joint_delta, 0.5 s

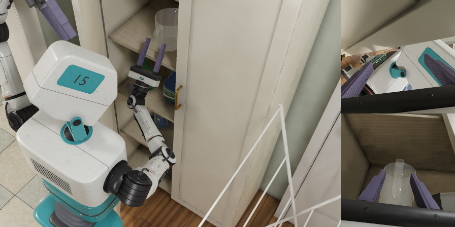R joints 49 -8 -64 64 -103 -62 -65, 623 89 1226, 67 7 74, 10 -100 1, 61. L joints 158 37 -86 63 -13 110 -124, 215 120 1536, -8 -68 -72, -31 -67 67, 128. Torso joints 393. Camera -416 -673 2370, 53 34 -78, 57 -82 2

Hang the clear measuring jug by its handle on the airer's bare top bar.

R500497501496499497497457
